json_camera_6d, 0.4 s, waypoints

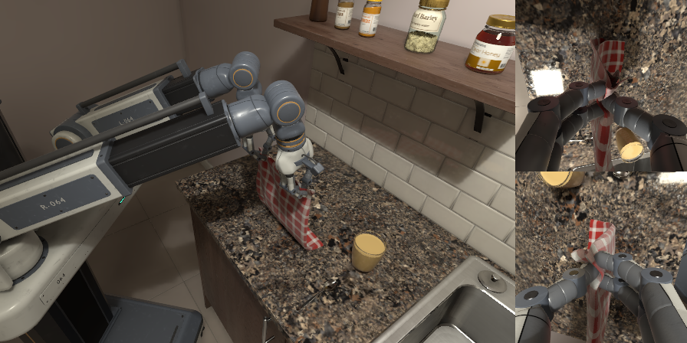R 103 42 747, 22 68 69, -76 57 -32, 0, tips 0 -11 145, 12 1 146, -12 1 146. L 12 -49 860, 16 71 69, 84 -47 28, 0, tips 0 9 144, 12 -2 145, -12 -2 146. Camera 744, 2 -79 -61
{"right": {"position": [0.103, 0.042, 0.747], "rotation": [0.612, 0.455, -0.647, -0.758, 0.570, -0.316], "gripper": 0.000, "thumb": [0.000, -0.011, 0.145], "index": [0.012, 0.001, 0.146], "middle": [-0.012, 0.001, 0.146]}, "left": {"position": [0.012, -0.049, 0.860], "rotation": [-0.518, -0.532, 0.670, 0.840, -0.466, 0.279], "gripper": 0.000, "thumb": [0.000, 0.009, 0.144], "index": [0.012, -0.002, 0.145], "middle": [-0.012, -0.002, 0.146]}}

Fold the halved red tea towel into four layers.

{"right": {"position": [0.082, 0.057, 0.741], "rotation": [0.613, 0.460, -0.642, -0.767, 0.541, -0.345], "gripper": 0.001, "thumb": [0.000, 0.021, 0.125], "index": [0.012, -0.023, 0.131], "middle": [-0.012, -0.022, 0.131]}, "left": {"position": [-0.009, -0.033, 0.856], "rotation": [-0.519, -0.532, 0.669, 0.840, -0.462, 0.284], "gripper": 0.000, "thumb": [0.000, -0.020, 0.125], "index": [0.012, 0.019, 0.133], "middle": [-0.012, 0.022, 0.131]}}
